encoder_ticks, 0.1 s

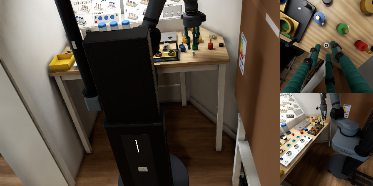R joints 24 16 27 112 -13 47 52, 464 -287 881, 0 -1 -100, 97 -24 1, 35. Torso joints 712. Base. Camera -930 -234 1632, 78 18 -60, 11 -98 -15
2324,2231,2354,3324,1905,2583,2637,35,712,0,0,2048

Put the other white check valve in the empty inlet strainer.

2321,2236,2375,3333,1915,2549,2645,35,712,0,0,2048
